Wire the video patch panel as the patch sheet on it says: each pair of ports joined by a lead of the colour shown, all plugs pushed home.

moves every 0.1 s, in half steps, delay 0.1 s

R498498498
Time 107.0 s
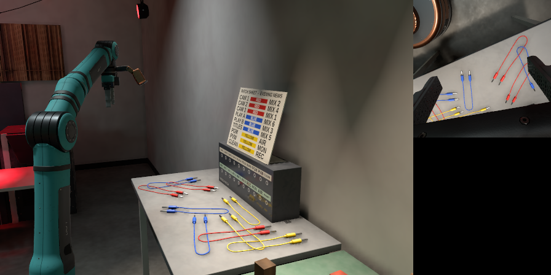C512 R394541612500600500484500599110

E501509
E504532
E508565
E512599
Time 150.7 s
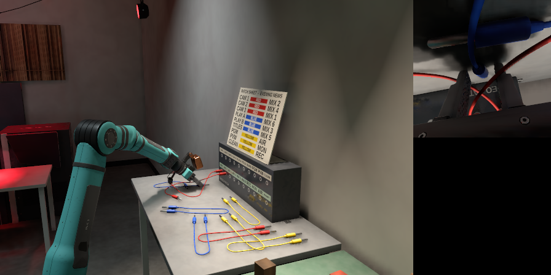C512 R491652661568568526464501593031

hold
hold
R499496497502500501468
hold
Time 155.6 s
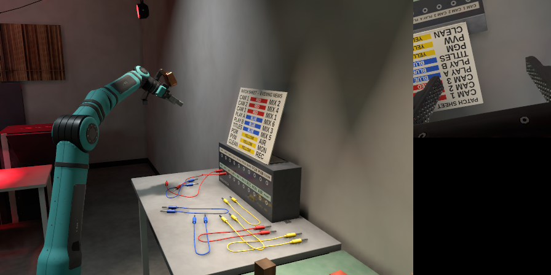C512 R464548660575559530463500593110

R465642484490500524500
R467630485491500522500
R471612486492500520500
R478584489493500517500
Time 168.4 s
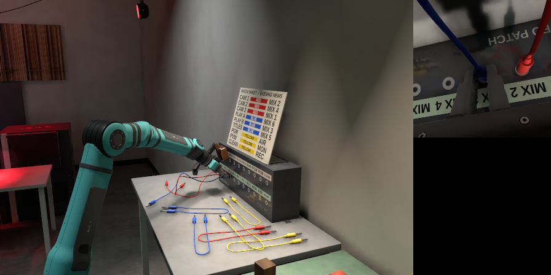C512 R524637649569568525465501594014

R503496499
R497496497
hold
hold
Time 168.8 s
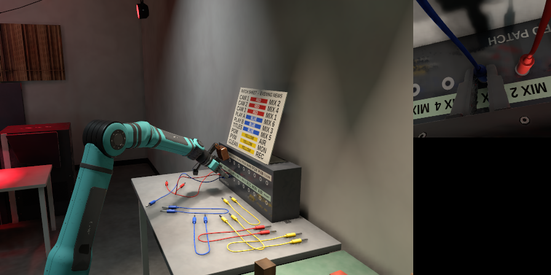C512 R524637649569568526465501594013

hold
hold
R501494496500500500513
R500492496
R495488496500500500519
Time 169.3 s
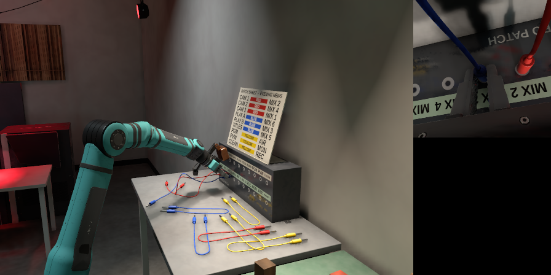C512 R524637649569568526465501593024

R481478493
R466462489500500500517
R445440488499500502500
R428420488498500506531
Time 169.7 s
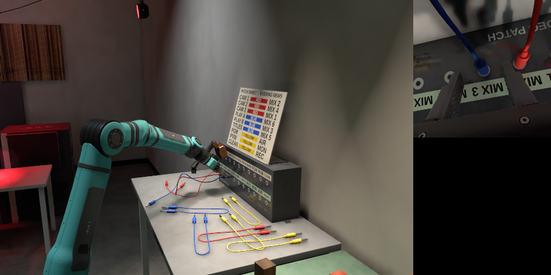C512 R521633648569568526465501593049

R411400492498500510500
R403388495497500514533
R395378501496500518500
R392378504493500519508
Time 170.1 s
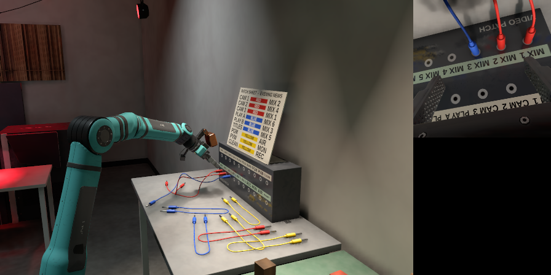C512 R508619647566571525465500594102

R391376506493500519500
R393378505493500519500
R401386503494500517500
R412398501494500515500
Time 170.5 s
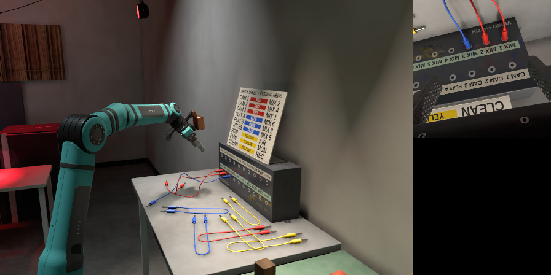C512 R488596648557579522465500594110

R434422501496500511500
R452444501496500509500
R474468501
hold
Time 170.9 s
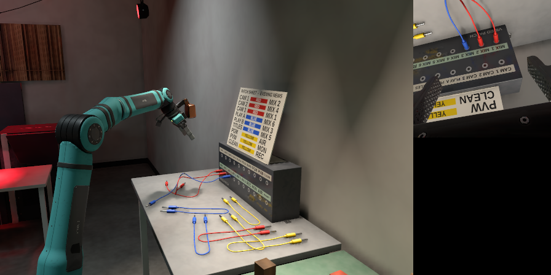C512 R477584648552583520465500594110

hold
hold
hold
R497510497501494498495
R493524497501488496480
